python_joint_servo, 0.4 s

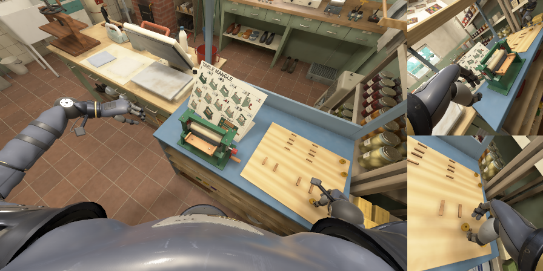R joints -40 12 29 120 0 -61 48, 237 -490 70, 0 0 -100, 52 -85 0, 40, tips 15 19 124, 23 74 125, 6 74 125, -10 40 66, -22 39 60. L joints 9 62 -15 95 121 -58 -73, 481 301 251, 18 -39 -90, -37 82 -43, 20, tips 15 -30 125, 24 -64 126, 7 -64 126, -10 -40 66, -22 -39 59. Torso joints 910. Base. Camera 118 3 747, 52 3 -85, 6 -100 0
right.servo_j([-0.695, 0.210, 0.514, 2.102, 0.005, -1.065, 0.840])
right.gripper.move(0.040)
right.move_thumb(0.015, 0.019, 0.124)
right.move_index(0.023, 0.074, 0.125)
right.move_middle(0.006, 0.074, 0.125)
right.move_ring(-0.010, 0.040, 0.066)
right.move_little(-0.022, 0.039, 0.060)
left.servo_j([0.163, 1.087, -0.258, 1.663, 2.106, -1.016, -1.276])
left.gripper.move(0.020)
left.move_thumb(0.015, -0.030, 0.125)
left.move_index(0.024, -0.064, 0.126)
left.move_middle(0.007, -0.064, 0.126)
left.move_ring(-0.010, -0.040, 0.066)
left.move_little(-0.022, -0.039, 0.059)
torso.move(0.910)
base.move(0.000, 0.000, 0.000)

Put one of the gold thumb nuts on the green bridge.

right.servo_j([-0.689, 0.203, 0.508, 2.089, -0.006, -1.054, 0.839])
right.move_ring(-0.009, 0.040, 0.066)
right.move_little(-0.021, 0.039, 0.060)
left.servo_j([0.165, 1.086, -0.259, 1.661, 2.105, -1.017, -1.277])
left.move_thumb(0.015, -0.029, 0.125)
left.move_middle(0.007, -0.065, 0.126)
left.move_ring(-0.010, -0.040, 0.065)
left.move_little(-0.021, -0.039, 0.059)
